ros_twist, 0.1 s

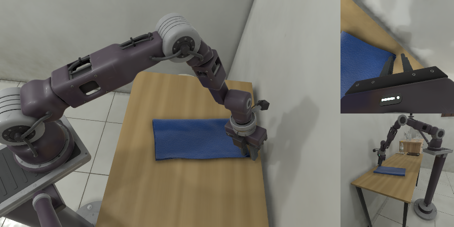R 600 -289 794, 20 -33 -92, 13 -92 36, 27. Camera 171 -367 1502, 38 42 -83, 78 -63 3

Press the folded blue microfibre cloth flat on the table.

twist: {linear: {x: 0.006, y: -0.036, z: -0.013}, angular: {x: 0.00, y: 0.00, z: 0.00}}
gripper: {position: 0.027}
